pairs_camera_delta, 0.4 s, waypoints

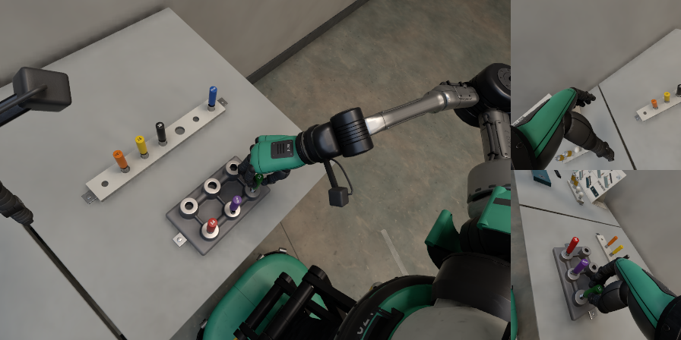R 7 22 609, -22 41 89, -98 -11 -19, 9, tips 15 34 124, 23 56 124, 6 60 125, -10 43 56, -22 42 51. L -289 9 316, -20 38 90, 73 67 -12, 96, tips 15 12 123, 21 -106 124, 4 -106 125, -13 -107 122, -28 -104 102. Camera 664, 20 -38 -90

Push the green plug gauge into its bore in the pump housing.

R: position x=-2 y=+3 z=+7 grip=-9 thumb thumb_x=-1 thumb_y=+13 thumb_z=-4 index index_x=-1 index_y=-2 index_z=-1 middle middle_x=+0 middle_y=-10 middle_z=-5 ring ring_x=+0 ring_y=+0 ring_z=+0 little little_x=+1 little_y=-2 little_z=+2 | L: position x=+0 y=+0 z=+0
